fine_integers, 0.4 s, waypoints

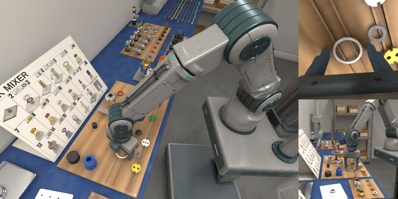R 550 154 19, 0 0 -100, -79 61 0, 69. Camera 499 431 641, -6 -66 -75, -100 -1 9
54959,15384,1893,-13868,28181,-55,6867

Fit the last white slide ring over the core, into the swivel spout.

54969,15410,1924,-13784,28201,12,4310
